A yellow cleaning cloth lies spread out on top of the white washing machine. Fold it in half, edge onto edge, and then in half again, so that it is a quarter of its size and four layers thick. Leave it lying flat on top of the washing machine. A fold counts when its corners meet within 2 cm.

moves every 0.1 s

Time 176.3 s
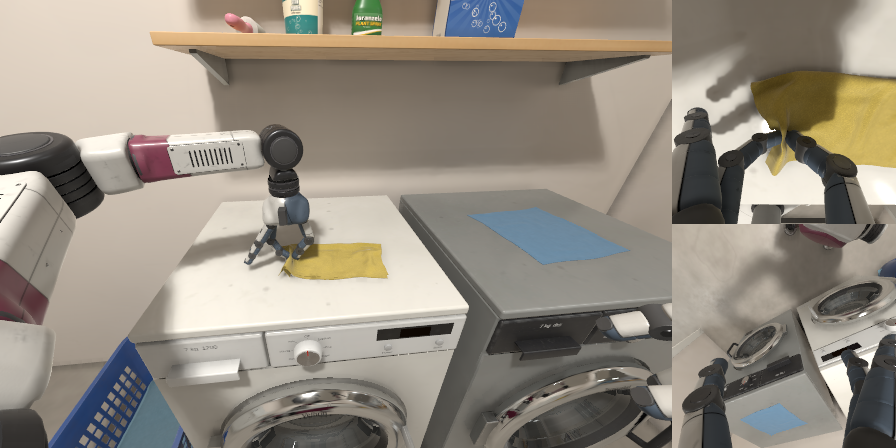C529 R570541267505599516405500532126t500424645i523602630m500574646r477602630e611500193 L473583367500600500600500503001t500511644i523411640m500493645r477411640e403528329

L495485500
L505481500499500502500
L513479500499500504500
L521477501500500507500
L527477501500500509500
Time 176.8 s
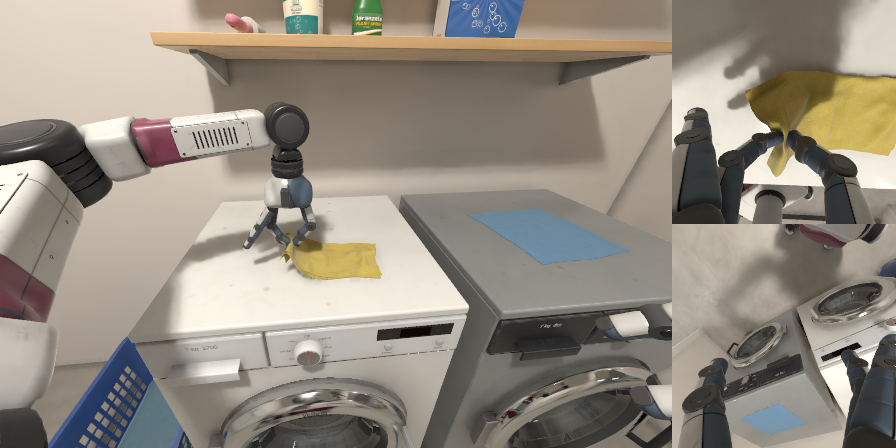C529 R570541267506599516405500532126t500424645i523602630m500574647r477602630e611500194 L476573367495600500600505503001t500511644i523411640m500493645r477411640e409523331

L533482500499500512500
L536488501499500514500
L537495501500500514500
L536500501500500513500
L531505500500500512500
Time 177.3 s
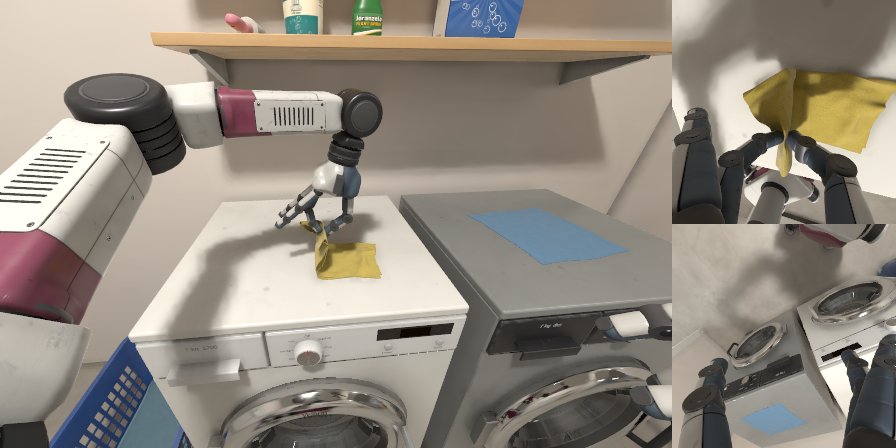C529 R570541267506598516405500532126t500424645i523602630m500574646r477602630e611500194 L494567368471596498596529503001t500511644i523411640m500492645r477411640e439512335

L525508500500501510500
L514506500
L504502500501500501500
hold
hold
